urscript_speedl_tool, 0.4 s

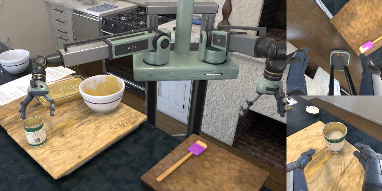R -451 669 933, 11 61 -78, -99 0 -14, 103, tips 0 -60 146, 12 59 147, -12 59 147. L 445 574 815, 0 100 0, -100 0 -5, 126, tips 0 75 145, 12 -74 147, -12 -74 147. Camera 805, 0 52 85, 100 0 0

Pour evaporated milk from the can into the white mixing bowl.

speedl(in_tool([0.004, 0.006, 0.063, 0.00, 0.00, 0.00]), a=5) # right
rq_move(66) # right
set_thumb([0.000, 0.016, 0.000]) # right
set_index([0.000, -0.011, 0.000]) # right
set_middle([0.000, -0.011, 0.000]) # right
speedl(in_tool([0.000, 0.000, 0.000, 0.00, 0.00, 0.00]), a=5) # left
rq_move(0) # left
set_thumb([0.000, 0.000, 0.000]) # left
set_index([0.000, 0.000, 0.000]) # left
set_middle([0.000, 0.000, 0.000]) # left
